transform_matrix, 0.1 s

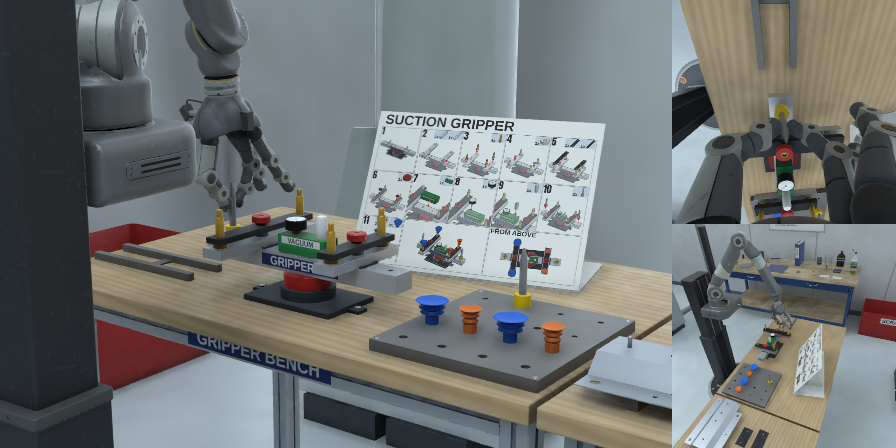R 485 145 155, 8 -1 -100, 99 -13 8, 5, tips 0 -16 175, 30 95 176, 0 13 178, -30 106 172. Base. Camera -924 -1084 555, 79 57 -24, 58 -81 -1
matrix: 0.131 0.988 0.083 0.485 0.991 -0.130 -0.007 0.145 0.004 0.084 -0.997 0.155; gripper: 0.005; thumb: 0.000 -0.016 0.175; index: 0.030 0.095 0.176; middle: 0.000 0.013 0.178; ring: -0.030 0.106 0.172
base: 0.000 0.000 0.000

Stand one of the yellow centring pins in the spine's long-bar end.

matrix: 0.124 0.989 0.082 0.485 0.992 -0.123 -0.010 0.145 0.000 0.083 -0.997 0.155; gripper: 0.000; thumb: 0.000 -0.013 0.174; index: 0.030 0.094 0.176; middle: 0.000 0.007 0.175; ring: -0.030 0.107 0.171
